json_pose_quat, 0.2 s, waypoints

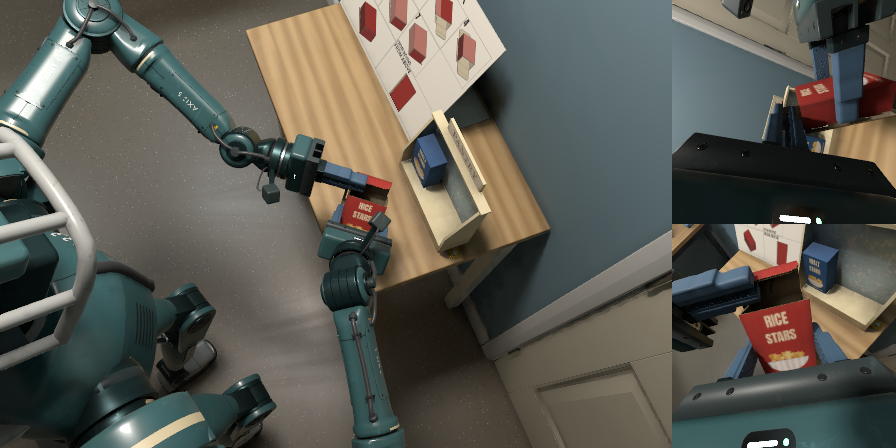R 507 -66 979, 56 54 -63, 61 -78 -12, 69. L 528 -28 1037, 62 -77 -12, -20 0 -98, 6. Base. Camera 254 -328 1935, 21 28 -94, 81 -59 0
{"right": {"position": [0.507, -0.066, 0.979], "rotation": [0.190, -0.861, -0.268, -0.387], "gripper": 0.069}, "left": {"position": [0.528, -0.028, 1.037], "rotation": [0.168, -0.304, 0.685, -0.640], "gripper": 0.006}, "base": [0.000, 0.000, 0.000]}

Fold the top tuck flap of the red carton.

{"right": {"position": [0.507, -0.066, 0.980], "rotation": [0.191, -0.861, -0.269, -0.388], "gripper": 0.060}, "left": {"position": [0.525, -0.031, 1.046], "rotation": [0.094, -0.381, 0.648, -0.653], "gripper": 0.008}}
